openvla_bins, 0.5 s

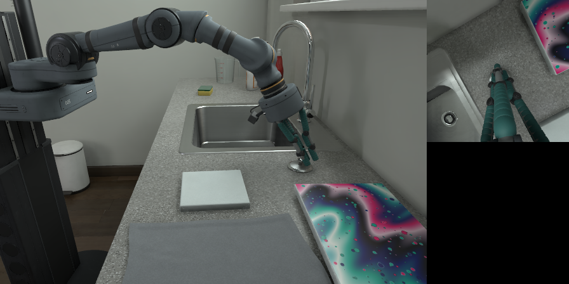R 254 42 807, 49 84 23, 21 14 -97, 14. Base. Camera 1300, -2 -92 -39

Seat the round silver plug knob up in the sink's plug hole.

104 126 134 135 118 150 28 128 128 128
